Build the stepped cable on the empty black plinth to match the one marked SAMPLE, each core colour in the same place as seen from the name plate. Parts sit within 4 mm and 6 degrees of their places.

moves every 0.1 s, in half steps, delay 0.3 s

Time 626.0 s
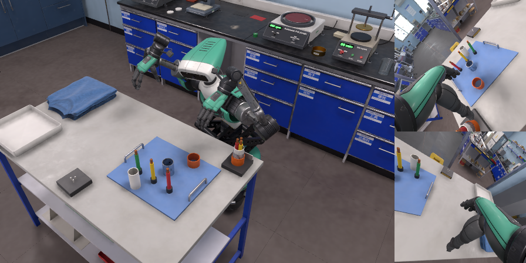C540 R435713601500600500419500441096t515488623i521606624m504606625r487607622l472604602e431717678 L511717536500600500581500559096t515512623i521394624m504394625r487393622l472396602e577739549

hold
R501494502 L501494502
R505482504e506478508 L503482503e503486503
R507466504499500502500e512460516 L505468504499500502500e505472504
R507452506e515444521 L507454506e509458507
R505448505498500501500e516440519 L507450506498500501500e505452505
R501440502e520434518 L501442502e498446506
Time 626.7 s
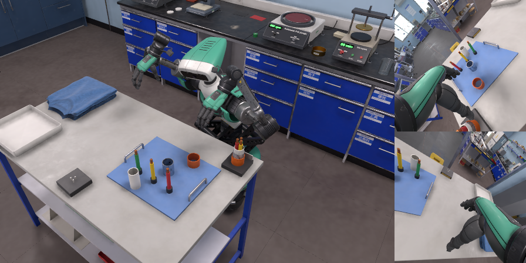C540 R436709601499600500419499441096t515488623i521606624m504606625r487607622l472604602e433713680 L511714536500600500581500559096t515512623i521394624m504394625r487393622l472396602e577736549

R500442500e523436515 L500442500e496446505
R500454500e518446511 L500452500e500452506
R500460500e514452510 L500460500e505458505
R500462500e513452512 L500462500e507458506
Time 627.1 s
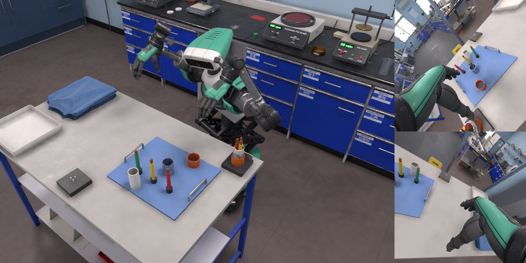C540 R437698602499600499419498441096t515488623i521606624m504606625r487607622l472604602e436703682 L512703537499600499581502559096t515512623i521394624m504394625r487393622l472396602e577728550

R500462500e513452512 L500462500e507458506
R500460500e514452510 L500460500e504458507
R498460499e514454508 L500460500e504458507
R500464500e512458508 L500462500e502460507
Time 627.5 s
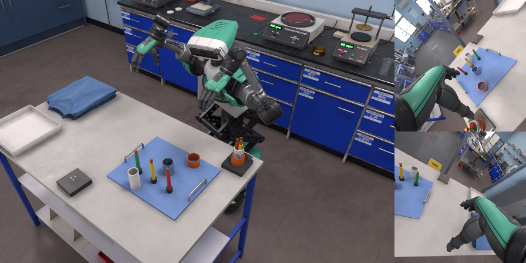C540 R437690602499600499419498441096t515488623i521606624m504606625r487607622l472604602e440692685 L512694537499600499581501559096t515512623i521394624m504394625r487393622l472396602e577718551

R500466500e511460507 L498466499e503464505
R498464499e512456508 L498464499e502460507
R498464499500500500500e512456508 L500464500e502462507
R498464499e513456506 L500464500e500462506
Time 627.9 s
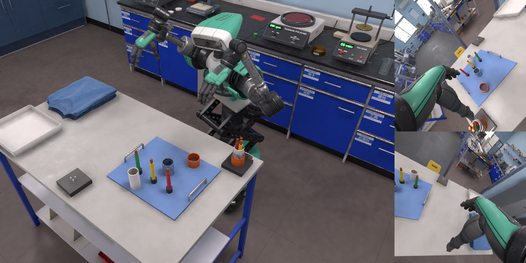C540 R437682602499600499419498441096t515488623i521606624m504606625r487607622l472604602e443682687 L512686537499600499581501559096t515512623i521394624m504394625r487393622l472396602e578710552

R498464499e513456506 L498464499e498460506
R499468498e511460505 L499466498501500498500e496464505
R499468498e512460503 L496466499e495466505
R496470499501500498500e511460505 L496470499e495470505
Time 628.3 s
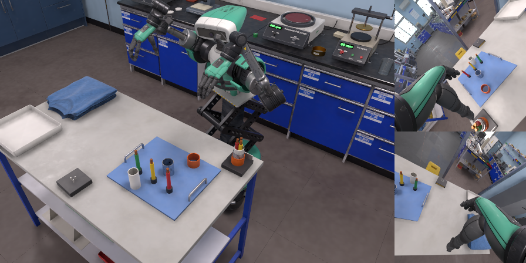C540 R436673602499600499419499441096t515488623i521606624m504606625r487607622l472604602e446671688 L512678536499600499581501559096t515512623i521394624m504394625r487393622l472396602e578700554

R496480499e507466506 L496480499e499476504
R497492497e501480504 L499492498e496492501
R498500499 L499500498
hold
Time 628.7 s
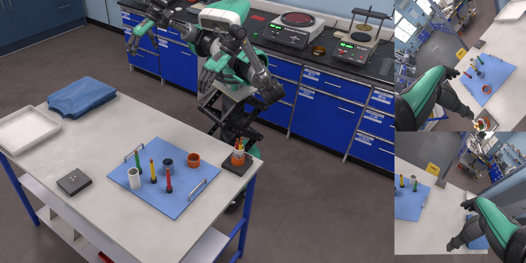C540 R436668602500600499419499441096t515488623i521606624m504606625r487607622l472604602e448665689 L511673536500600500581500559096t515512623i521394624m504394625r487393622l472396602e577694555

hold
L501494502502500501500
L501496502
L501496502500500500500 B502500505
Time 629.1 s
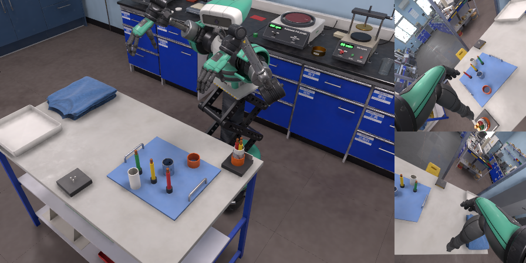C540 R435668601500600499419500441096t515488623i521606624m504606625r487607622l472604602e448663690 L510673536500600500581500559096t515512623i521394624m504394625r487393622l472396602e577694555

B506499514
B511499526
B516499537
B521499548
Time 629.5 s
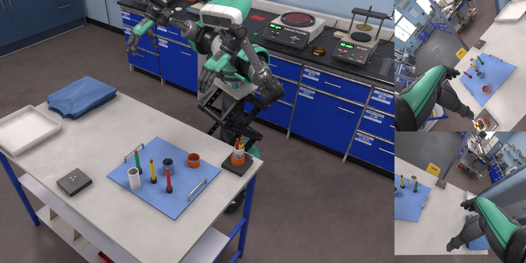C540 R436668600500600499420499440096t515488623i521606624m504606625r487607622l472604602e447663689 L512672536500600500580500560096t515512623i521394624m504394625r487393622l472396602e577694555

B526498558
L501500498 B529499567
B531499573
B533499578
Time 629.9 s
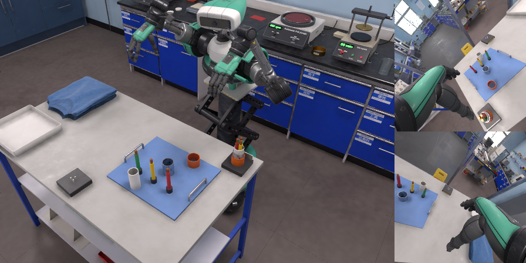C540 R441668580500600499429499430096t515488623i521606624m504606625r487607622l472604602e440663670 L525672527500600500571500570096t515512623i521394624m504394625r487393622l472396602e587694555

B535499581
B536499582
B535499580
B533498578
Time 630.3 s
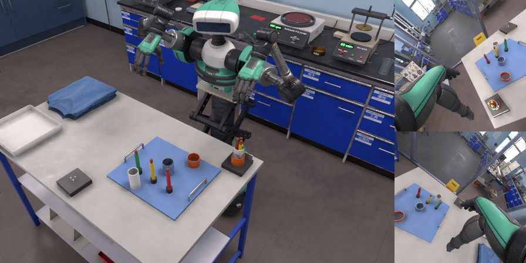C540 R454668551500600499446499416096t515488623i521606624m504606625r487607622l472604602e434663638 L548672518500600500554500584096t515512623i521394624m504394625r487393622l472396602e603694559

B531499573
B529499566
R501498502 B525499557
B520498548
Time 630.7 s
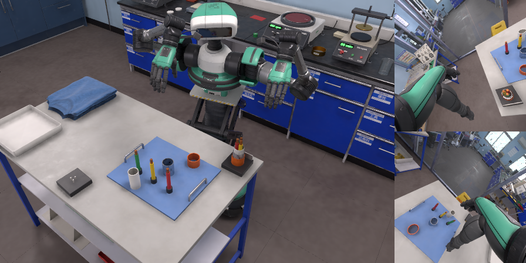C540 R474668525500600499466500406096t515488623i521606624m504606625r487607622l472604602e435663605 L573672513500600500534500594096t515512623i521394624m504394625r487393622l472396602e617694566

B516499537
R498496506500500500500 B511499525
B505499512
hold
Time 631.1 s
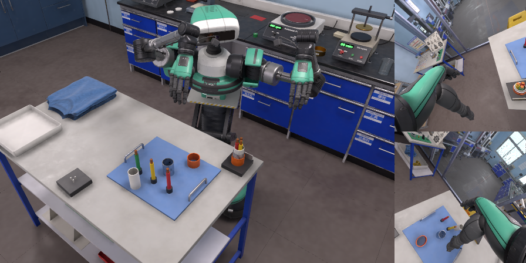C540 R489668512500600500479500402096t515488623i521606624m504606625r487607622l472604602e438663589 L588673513500600500521500598096t515512623i521394624m504394625r487393622l472396602e624694571

hold
hold
Rr500497501
Ri501500500m501500500r500476499l501488505
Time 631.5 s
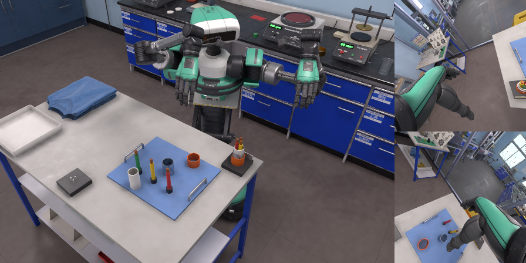C540 R492668510500600500482500402096t515488623i521606624m504606625r487607622l472604602e440663582 L592672514500600500518500598096t515512623i521394624m504394625r487393622l472396602e627694573

Ri502500500m502500500r501442481l505457504
Ri502500500r502441455l507438480
Rr503464451l505452456
Rl503480459
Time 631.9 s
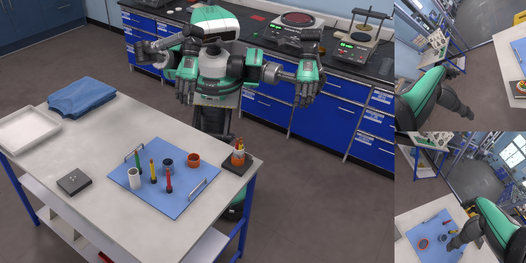C540 R492668509500600500482500402096t515488623i522605624m505606625r487589622l473596606e440663582 L592672514500600500518500598096t515512623i521394624m504394625r487393622l472396602e627694573

hold
Rr500500497l500501492
R496504501t500504501i500493501m500496500r500501496
R481518503500502500500t500509501i500488501m500491500r500501496
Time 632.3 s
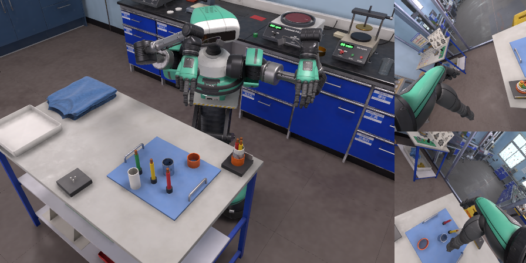C540 R492668510500600500482500402096t515488623i523606624m506606625r490539571l479538564e440663582 L592672514500600500518500598096t515512623i521394624m504394625r487393622l472396602e627694573

R462536502500504500500t500511501i501486501m500488500
R441558502500508500500t500513500i501488500m500488500
R429572503500510500500t500512500i500489500m500488500
R420580505500510500500t500512500i500489500m500488500
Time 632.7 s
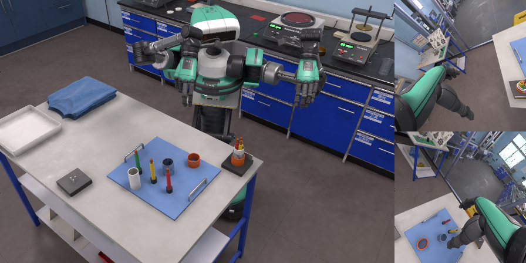C540 R489672510500600499481499402084t515496624i523593626m506597625r490540566l478539560e436665583 L592672514500600500518500598096t515512623i521394624m504394625r487393622l472396602e627694573

R416582504498512499500t500513500i500489500m500488500
R418582502498514501500t500512500i500488500m501488500
R421580501499514502500t500510500i500494500m501488500
R423580500499514502500t500508500i500495500m500495500
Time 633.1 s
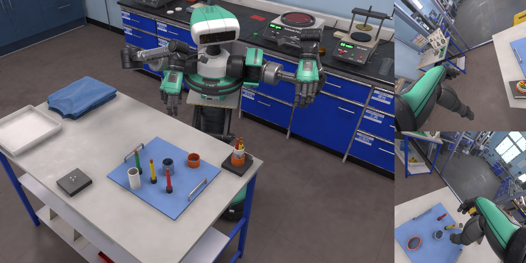C540 R473688511500600498474498404054t515512624i524579626m506582625r490540566l478539560e420674587 L592672514500600500518500598096t515512623i521394624m504394625r487393622l472396602e627694573

R423582500500514500500t500502500m500496500
R423582500500514500500t500503500
R423582500498514499500t500503499i500497499m500496499r500500499l501500499
R421582499498512501500t499500500i500499500m500499500r499500500
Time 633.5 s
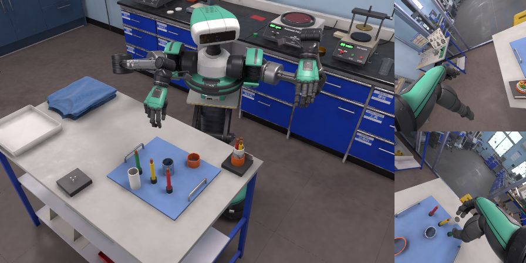C540 R458703511499600497465497406035t515522624i524571626m506572625r490540566l478539560e411681592 L592672514500600500518500598096t515512623i521394624m504394625r487393622l472396602e627694573

R423580502499512502500t500501500r499500500
R431574502499510502500t500500501i500501500r500500501
R445566504500508500500
R464554503
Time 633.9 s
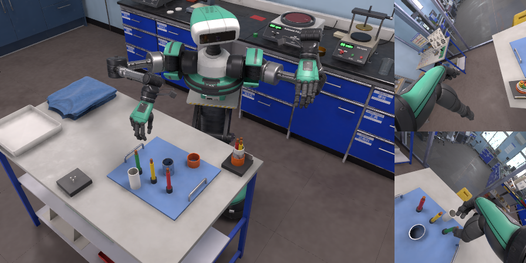C540 R440722511498600497455496411031t515523624i524569626m507569625r490540566l479539559e401692601 L592672514500600500518500598096t515512623i521394624m504394625r487393622l472396602e627694573

R479542500
R490526499
R496516501
hold
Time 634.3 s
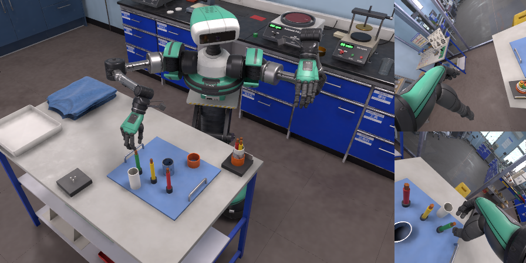C540 R432733511498600497452497412030t515524625i524570625m507570625r490540567l479539559e398696605 L592672514500600500518500598096t515512623i521394624m504394625r487393622l472396602e627694573

hold
hold
hold
hold
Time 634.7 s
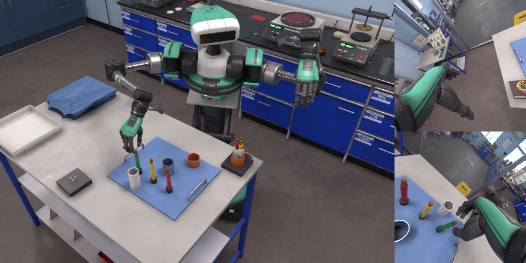C540 R431736511498600497452496412030t515524625i524570625m507570625r490540567l479539559e397697606 L592672514500600500518500598096t515512623i521394624m504394625r487393622l472396602e627694573

hold
R501498498
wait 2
R502510501t500503499m500499500
R501522502t500507499i500496500m500495500
R499526502498502499500
R498522501t500504500i500496500m500495500
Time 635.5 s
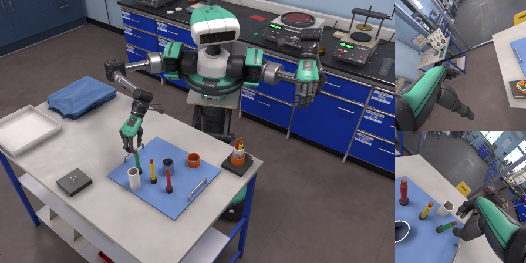C540 R431736511498600497452496412030t515524625i524570625m507570625r490540567l479539559e397697606 L592672514500600500518500598096t515512623i521394624m504394625r487393622l472396602e627694573

R498514501t500503500i500496500m500495500
R500506500i500496500m500495500
R500502500t500503500i500495500m500495500
R500502500t500503500i500495500m500495500
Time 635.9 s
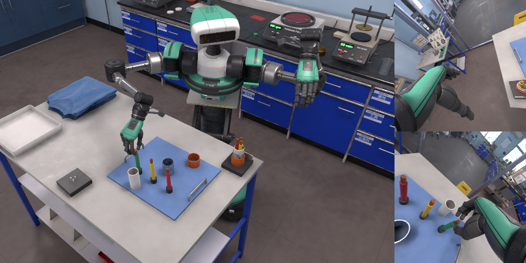C540 R431741511498600496452496413020t515531624i524566625m506564625r490540567l479539559e397699607 L592672514500600500518500598096t515512623i521394624m504394625r487393622l472396602e627694573

Rt500503500i500495500m500495500
Rt500504500i500495500m500494500
Rt500499500i500495500m500499500
Ri500495500
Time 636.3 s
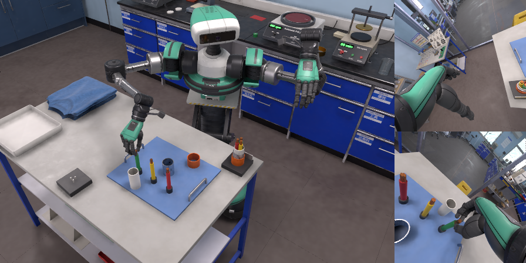C540 R431742511498600496452496413010t515534624i524560625m507558626r490540567l479539559e397699607 L592672514500600500518500598096t515512623i521394624m504394625r487393622l472396602e627694573

Rt500501500m500498499
Rt500507498i499499499m500495498r500500499
R500498500t501510498i499499499m499495498r500500497l500500498
R500484500t501510497l501500497
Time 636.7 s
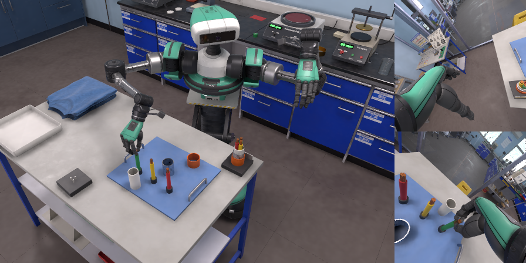C540 R431742511498600496452496413007t515533624i524554626m507556626r490540567l479539559e397699607 L592672514500600500518500598096t515512623i521394624m504394625r487393622l472396602e627694573

R500466500i499497498m499495498r500500497
R498450501t500509497i499495498r500500497l501501497
R489442501r500500497e502476501
R474446497499500502500t500509497m500495497r500500497l500500498
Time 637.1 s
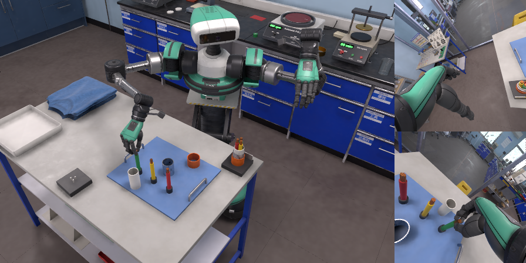C540 R431741511499600496452496413004t516536624i524555626m506554625r490540564l479539557e397699607 L592672514500600500518500598096t515512623i521394624m504394625r487393622l472396602e627694573

R457456492t500510497m500494497r500500497l500500498
R435474488500502500500t500511497i498495498l500500498
R413486484500504500500r500501498l500501498
R399494483t500511496r500501498
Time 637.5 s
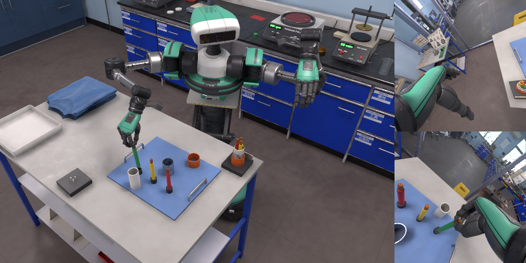C540 R428730511498600496452495413003t516536624i524554625m506554625r490540561l479540554e397695607 L592672514500600500518500598096t515512623i521394624m504394625r487393622l472396602e627694573

R395498481498504501500
R392498478
R392498478498504501500r499501499l500501499
R390498476498504501500
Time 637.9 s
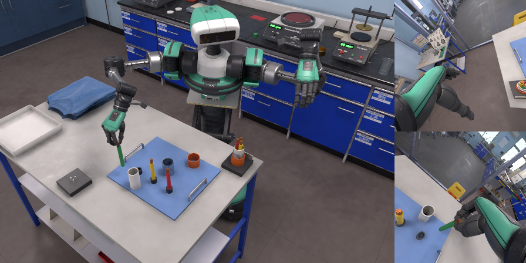C540 R409727507498600496450496413002t516537624i523555625m506554625r490540558l479540552e395695611 L592672514500600500518500598096t515512623i521394624m504394625r487393622l472396602e627694573

R392498477498504501500
R398498478r500502499l500501500
R407500483498502501500
R425504486498502501500
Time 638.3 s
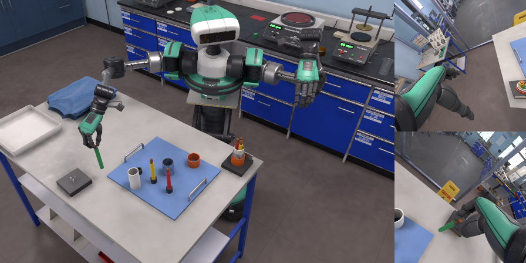C540 R389727503497600495448495415002t516537624i523555625m506554625r490541557l478541551e395696610 L592672514500600500518500598096t515512623i521394624m504394625r487393622l472396602e627694573

R441508488
R461510491
R474512495
R487510496
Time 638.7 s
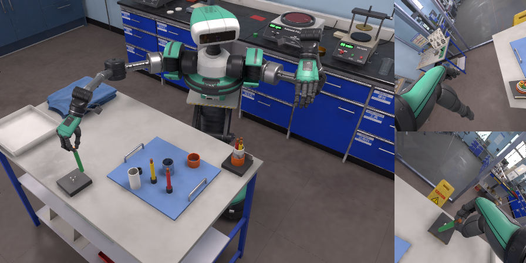C540 R368728499497600495447494416002t516537624i523555625m506554625r490543556l478542551e398696604 L592672514500600500518500598096t515512623i521394624m504394625r487393622l472396602e627694573

R494508498
R498504499499502502500
R500502500
hold
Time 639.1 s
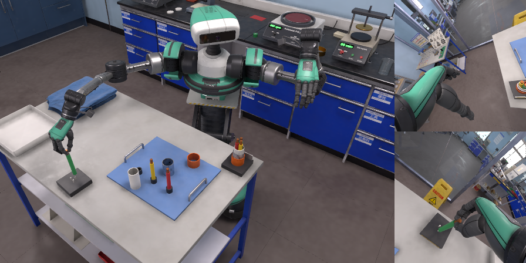C540 R363730498497600494447494416002t516537624i523555625m506554625r490543556l478542551e399697602 L592672514500600500518500598096t515512623i521394624m504394625r487393622l472396602e627694573

hold
hold
hold
R500502500
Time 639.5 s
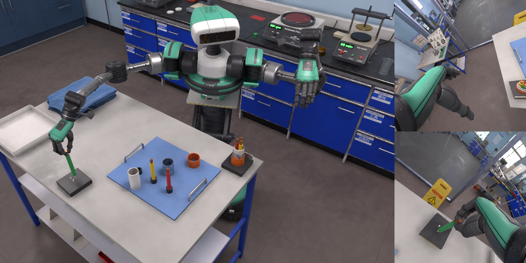C540 R363731498496600494446493416002t516537624i523555625m506554625r490543556l478542551e399697603 L592672514500600500518500598096t515512623i521394624m504394625r487393622l472396602e627694573

R500504500
R501506498
R502506499
R502510501
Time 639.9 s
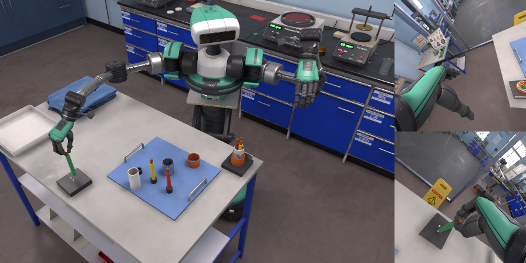C540 R363732498496600494446493416002t516537624i523555625m506554625r490543556l478542551e399698602 L592672514500600500518500598096t515512623i521394624m504394625r487393622l472396602e627694573

R499510502
R499510502
R499510502
R502510501
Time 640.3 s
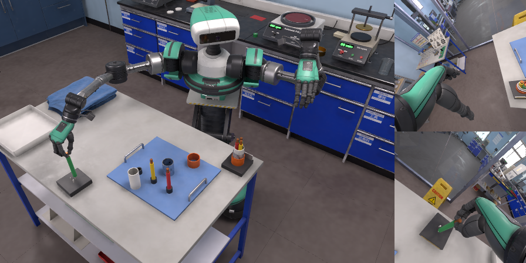C540 R363733497496600494446493416002t516537624i523555625m506554625r490543556l478542551e399698602 L592672514500600500518500598096t515512623i521394624m504394625r487393622l472396602e627694573

R502508501498500501500
R501508502
R501510504
R501510502499500502500
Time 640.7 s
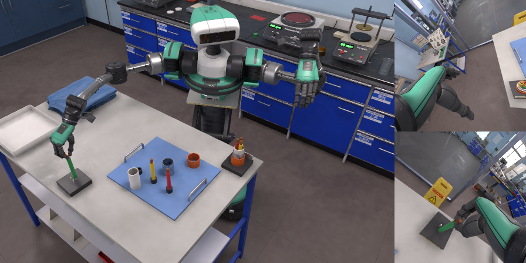C540 R363736498496600494446493416002t516537624i523555625m506554625r490543556l478542551e399699603 L592672514500600500518500598096t515512623i521394624m504394625r487393622l472396602e627694573

R502508501
R502502501
Rt499510497i499494498m500493497
hold
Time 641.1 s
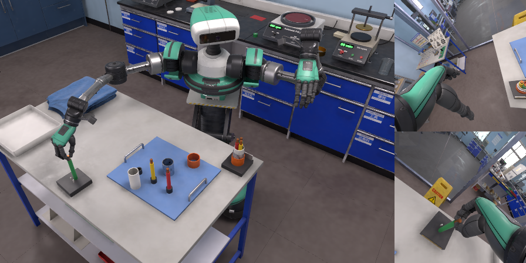C540 R363738498495600493446492416002t516537624i523555625m506554625r490543556l478542551e398700604 L592672514500600500518500598096t515512623i521394624m504394625r487393622l472396602e627694573

hold
R500502500t499505498i499497499m500497498
R500504500t500501500i500501500m500501500
R500502500t500499500
R500496500t500499500i500502500m500502500
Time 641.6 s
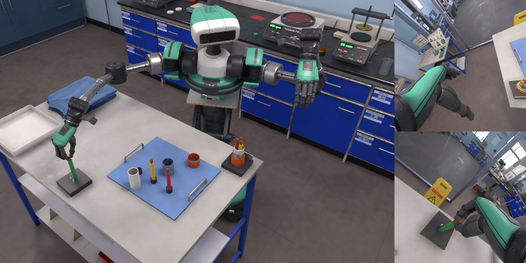C540 R363738498495600493446491416003t516536624i524555625m506554625r490543556l478542551e398700605 L592672514500600500518500598096t515512623i521394624m504394625r487393622l472396602e627694573

R500480500t500498500i500502500m500502500
R504462499t500498500i499503500m500503500e502480501
R522460502500502500500t500491500i500509500m500511500r500499504l501498502
R545470504500504500500t499489500i500512500m500513500l500499503
R572486503501506498500t499492500r500498507l501498505
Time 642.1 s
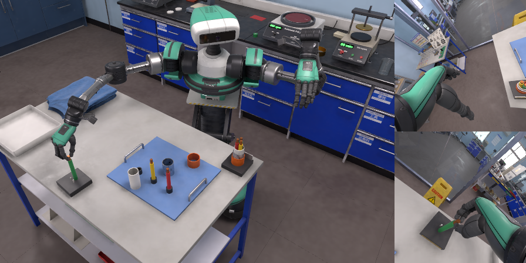C540 R363736498495600493446491416008t516534624i524558625m506556625r490543556l478542551e398700604 L592672514500600500518500598096t515512623i521394624m504394625r487393622l472396602e627694573

R593494501501508498500m500505500l500499504
R606498498502510499500r500501503
R611498497502510499500r500500502l500500502
R613500498502512499500r500500502
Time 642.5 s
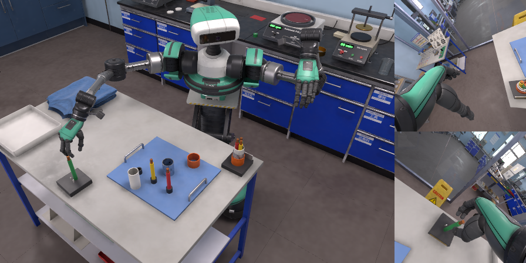C540 R374731498495600493443492418030t515524624i524569625m506569625r490541562l479540555e397697606 L592672514500600500518500598096t515512623i521394624m504394625r487393622l472396602e627694573

R612500500502514499500l500500502
R611500497502512499500r500499501
R611500497503512497500
R611500497503512497500l501499501
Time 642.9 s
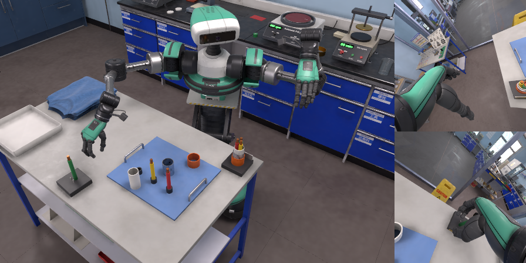C540 R400731498495600494435493424031t515524624i524570625m506570625r490541565l478540558e399696602 L592672514500600500518500598096t515512623i521394624m504394625r487393622l472396602e627694573

R610500499502512499500
R610500499502512499500e542486453
R610500499501512498500
R600502499501508498500
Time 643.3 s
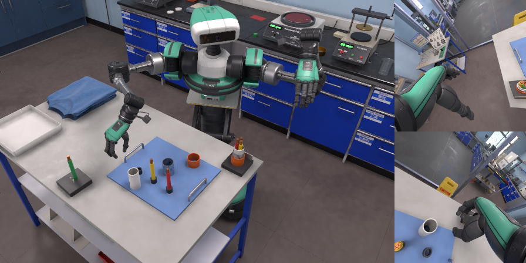C540 R420731497496600496430494429031t515524624i524570625m506570625r490540566l479539560e404695596 L592672514500600500518500598096t515512623i521394624m504394625r487393622l472396602e627694573

R585510501502506499500
R560518502
R539524502500502500500
R518520503
